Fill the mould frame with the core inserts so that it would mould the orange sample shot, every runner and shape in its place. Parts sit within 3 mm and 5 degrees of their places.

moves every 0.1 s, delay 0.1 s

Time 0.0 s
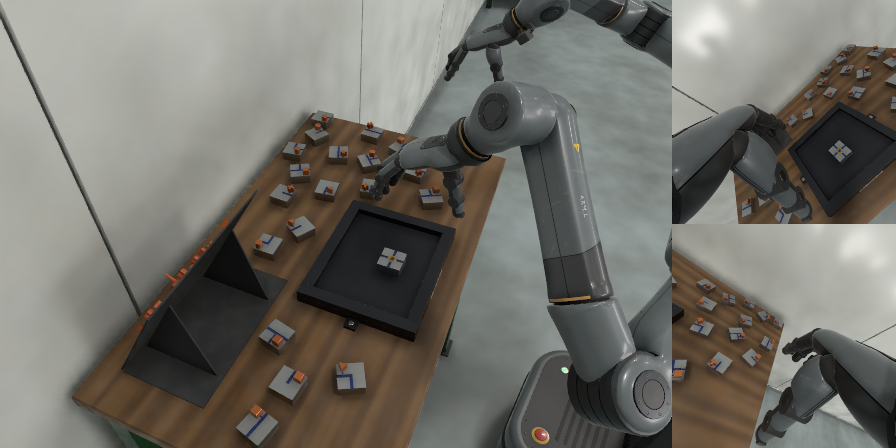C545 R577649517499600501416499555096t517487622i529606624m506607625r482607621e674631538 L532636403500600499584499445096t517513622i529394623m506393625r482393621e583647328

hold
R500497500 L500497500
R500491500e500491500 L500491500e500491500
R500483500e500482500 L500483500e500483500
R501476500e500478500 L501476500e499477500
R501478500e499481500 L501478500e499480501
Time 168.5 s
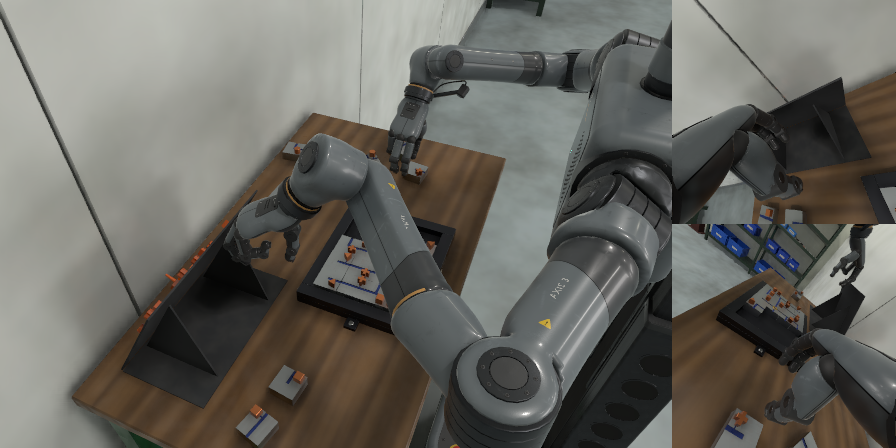C545 R540687495495600494451492413056t517511624i527583625m506583625r487540566e638651526 L472656392501600500600499492052t517487624i527419625m506419625r487460567e536614308

R516516525505501497500
R509516514
R504513506
R501507501
hold
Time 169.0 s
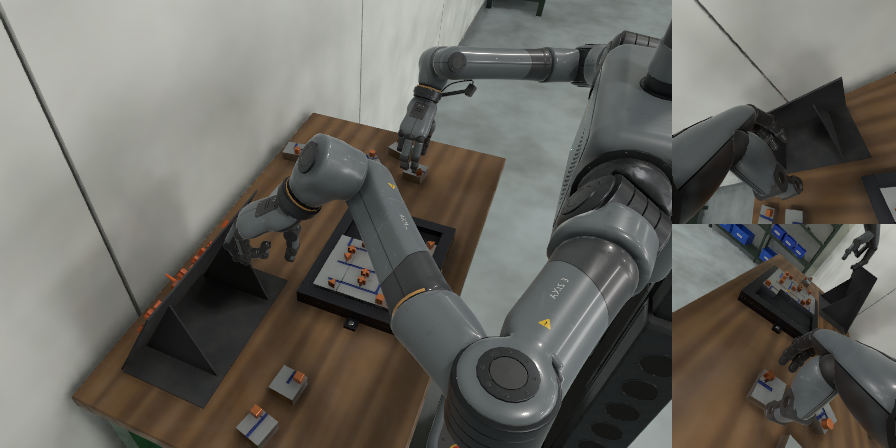C545 R547694504499600499449499414056t517511624i527583625m506583625r487540566e645648527 L472656392501600500600499492052t517487624i527419625m506419625r487460567e536614308

hold
R500510499
R500520499
R500521500
R500515500
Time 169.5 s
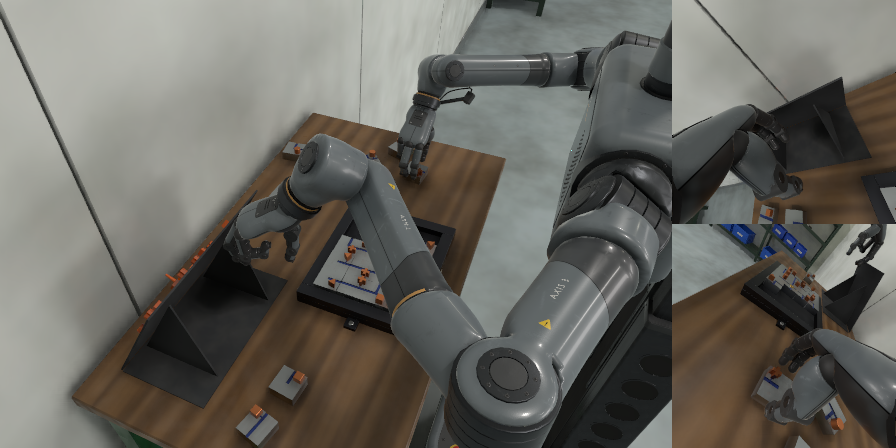C545 R546700504499600499449499414056t517511624i527583625m506583625r487540566e645651525 L472656392501600500600499492052t517487624i527419625m506419625r487460567e536614308

R501508500
R501502500
R500500500
hold
Rt500503500i500497500m500497500
Rt500505500i500495500m500495500
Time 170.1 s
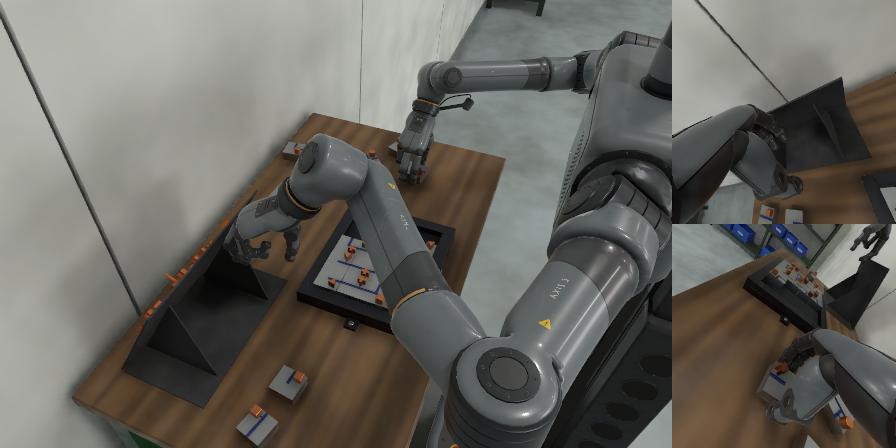C545 R547702504499600499449499414055t517511624i527582625m506582625r487540566e645651525 L472656392501600500600499492052t517487624i527419625m506419625r487460567e536614308

Rm500495500
Rt500504500i500495500m500495500
Rt500499500i500495500m500495500
Ri500495500m500495500
Rt500506499i500497500m500497499
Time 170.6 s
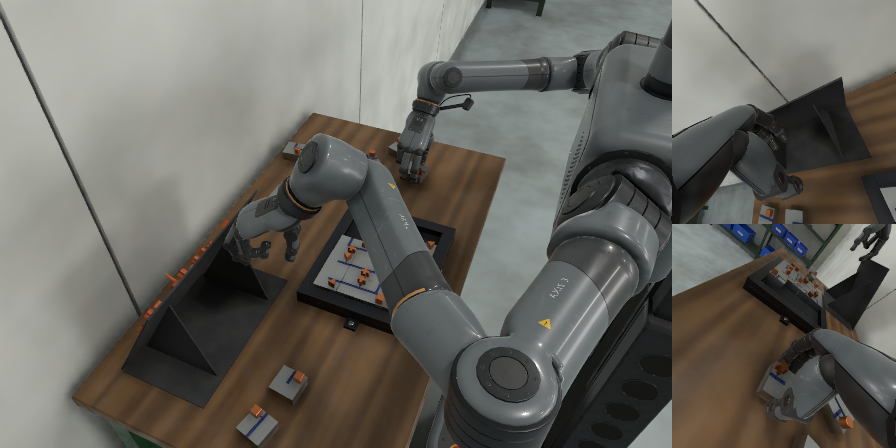C545 R547702504499600499449499414046t517513624i526575625m506575625r487540566e645651525 L472656392501600500600499492052t517487624i527419625m506419625r487460567e536614308

Rt502524495i499491498m500491497r500501498
R501499501t503539489i499484496m500485494r500500497
R500498501t504542486i499481495m500482493
R499495500t504542486i498479495m500479493r500500497
R499485498500501500500t505541486r500500497
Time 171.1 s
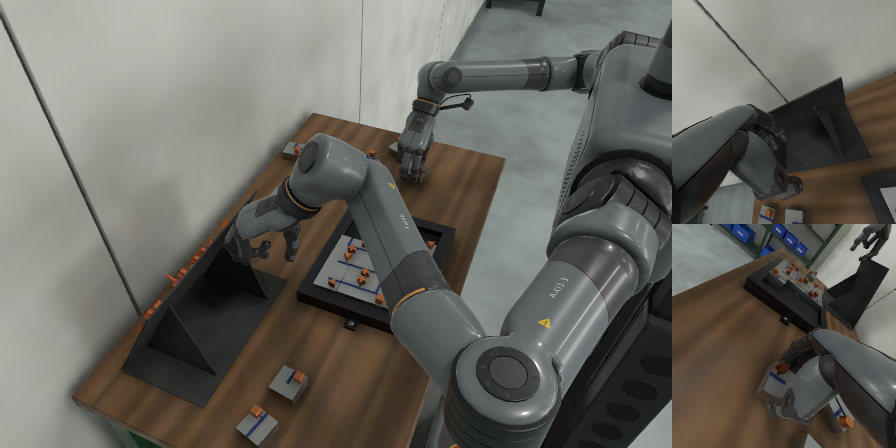C545 R547702504499600499449499414041t516517623i526575624m506575624r487540563e645651525 L472656392501600499600499492052t517487624i527419625m506419625r487460567e536614308

R498475494500504500500
R493466485500510500500r500500497
R487461475500518500500
R478470463501527499500e491507498
R472484453500534499500r500501498e482521491
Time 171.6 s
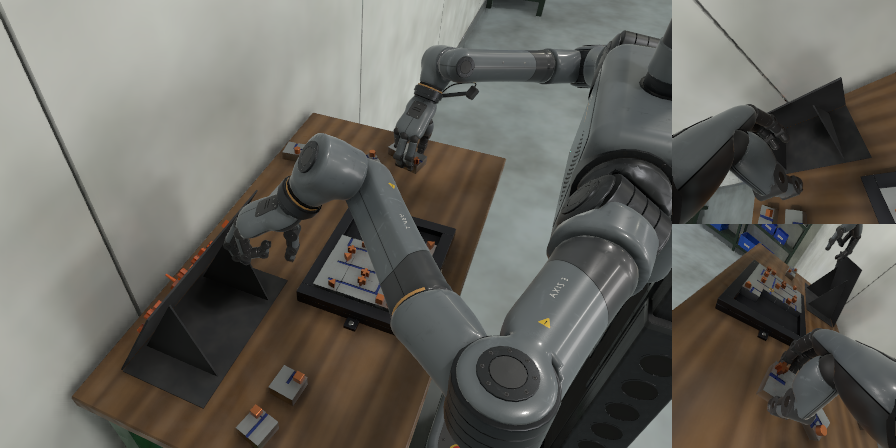C545 R541687494500600500428500430041t516517623i526574625m506575625r487540559e644650526 L472656392501600499600499492052t517487624i527419625m506419625r487460567e535614308

R468494448500537501500e472532483
R467497446500539501500e462540475
R468497446500539502500t506541486r500501499e452541467
R468496446500539502500e444538459
R469496447500537501500
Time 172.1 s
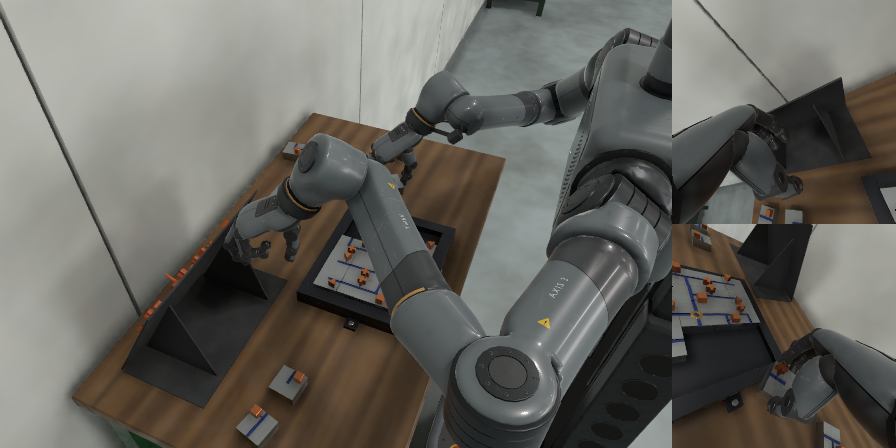C545 R526685469500600500401500486041t516517623i526574625m506575625r487542557e628665516 L472656392501600499600499492052t517487624i527419625m506419625r487460567e535614308

R470497448501536501500
R476500457501529501500
R483503468501521501500
R492506483500512500500
R498506494500505500500
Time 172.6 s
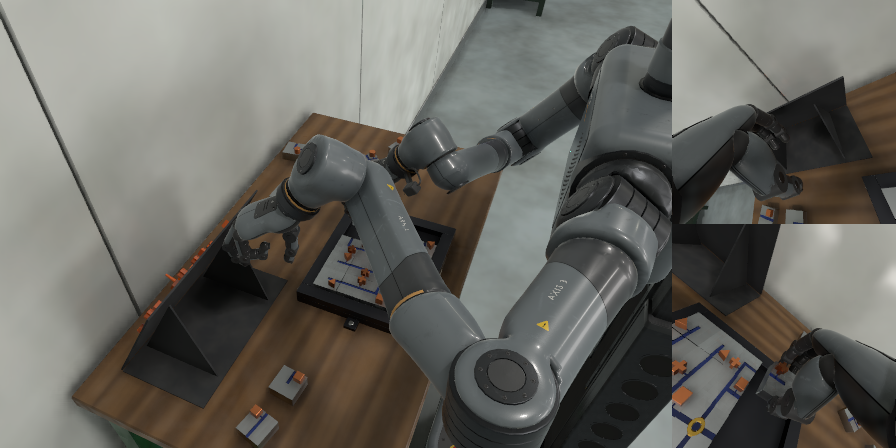C545 R514686447499600501408499539041t517517623i526574625m506575625r487542557e600675491 L471656392501600500600499492052t517487624i527419625m506419625r487460567e536614308

R500504499
R500501500
hold
hold
R501502499
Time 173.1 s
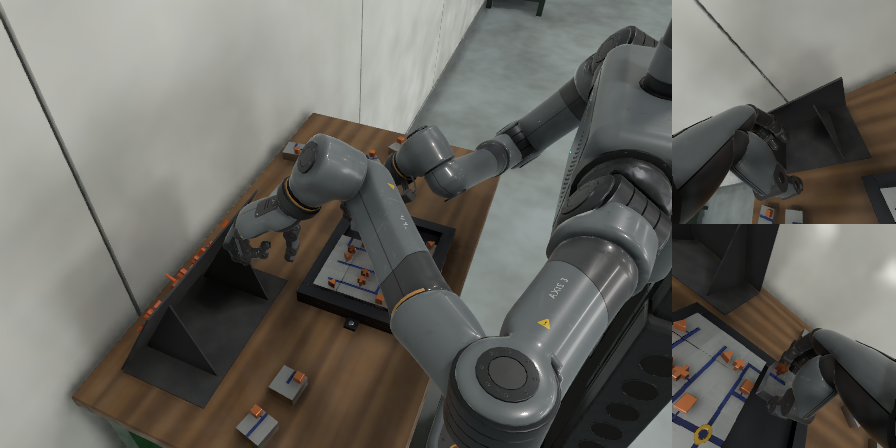C545 R514687447499600501409499540041t517517623i526574625m506575625r487542557e600676490 L471656392501600500600499492052t517487624i527419625m506419625r487460567e536614308

R501507500
R501512500
R501514501
R501515500
R501515500
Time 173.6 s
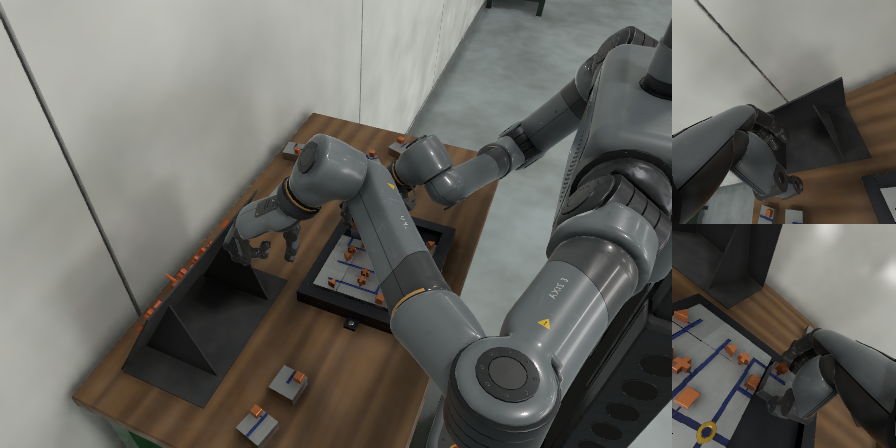C545 R514694447499600501408499540041t517517623i526574625m506575625r487542557e603677490 L471656392501600500600499492052t517487624i527419625m506419625r487460567e536614308

R500511499
R499506498
R499502498
hold
hold
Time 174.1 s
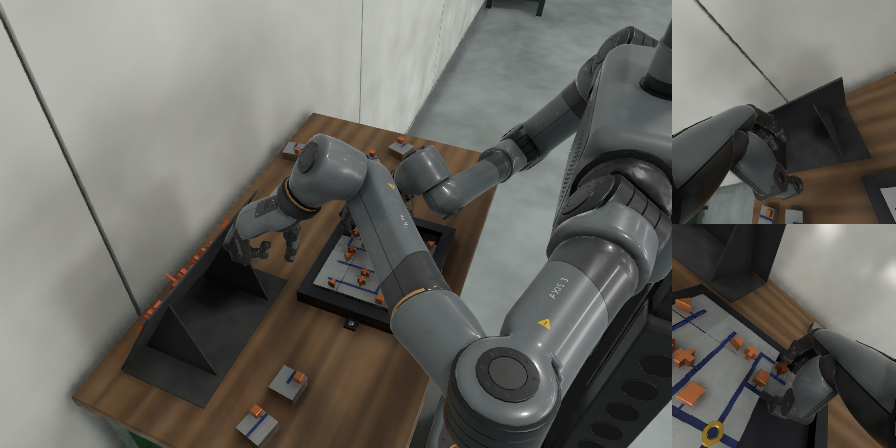C545 R514698446499600501409498540041t516517623i526574625m506574625r487542557e604677490 L472656392501600500600499492052t517487624i527419625m506419625r487460567e536614308

R501500500500500499500t503522496i499489498m500489497
Rt499500500i500499500m500499500
Rt500499500i500501500m500501500
R501499500501500502500t500499500i500502500m500502500e500498504
R503497500505500511500t500499500i500502500m500502500
R504494501509500520500t500498500i500502500m500502500
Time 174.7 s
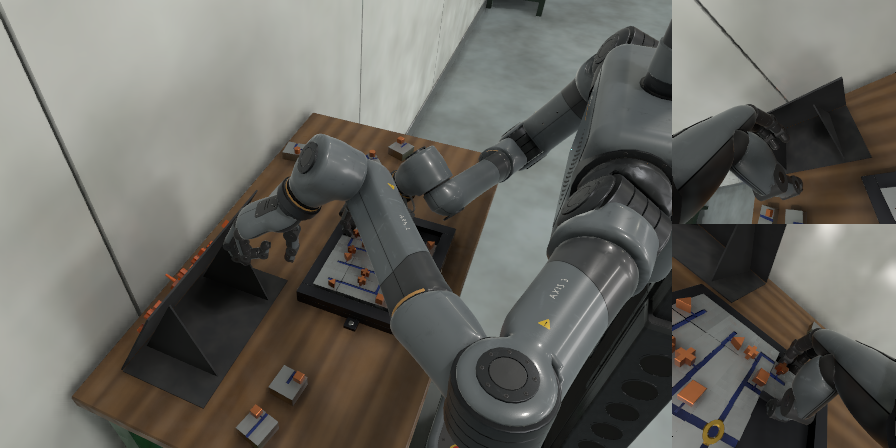C545 R514697446493600504409492540047t517514624i526577625m506577625r487542557e605677492 L471656392501600500600499492052t517487624i527419625m506419625r487460567e536614308

R505493500510500524500t500495500i501505500m500505500r500499504
R502493500509500523500t500496500i500504500m500504500r500498506
R495495502506500515500t500499500i500502500r500498506
R489498504503500507500t500502500r500499505e496496505
R487500505t501504500r500500504
